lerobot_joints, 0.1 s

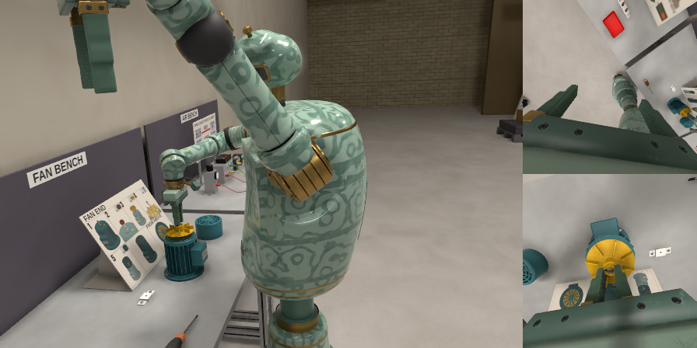R joints 38 75 -51 125 -141 103 32, 334 -353 200, 1 0 -100, 31 95 0, 17. L joints 150 6 97 46 -38 164 63, 337 509 718, 0 0 -100, 33 -94 0, 110. Torso joints 452. Base. Camera 226 1000 732, -14 -95 -28, -99 16 -5
{"right_j1.pos": 38.3, "right_j2.pos": 74.9, "right_j3.pos": -50.7, "right_j4.pos": 124.5, "right_j5.pos": -140.9, "right_j6.pos": 103.1, "right_j7.pos": 31.8, "right_grip.pos": 16, "left_j1.pos": 149.9, "left_j2.pos": 6.0, "left_j3.pos": 97.2, "left_j4.pos": 45.5, "left_j5.pos": -37.6, "left_j6.pos": 164.3, "left_j7.pos": 63.0, "left_grip.pos": 100, "t1.pos": 451.9, "forward.pos": 0.0, "left.pos": 0.0, "turn_left.pos": 0.0}

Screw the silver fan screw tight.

{"right_j1.pos": 41.4, "right_j2.pos": 75.8, "right_j3.pos": -54.2, "right_j4.pos": 124.5, "right_j5.pos": -139.3, "right_j6.pos": 101.3, "right_j7.pos": 4.8, "right_grip.pos": 16, "left_j1.pos": 150.0, "left_j2.pos": 6.0, "left_j3.pos": 97.2, "left_j4.pos": 45.6, "left_j5.pos": -37.5, "left_j6.pos": 164.2, "left_j7.pos": 63.0, "left_grip.pos": 100, "t1.pos": 451.9, "forward.pos": 0.0, "left.pos": -0.1, "turn_left.pos": 0.0}
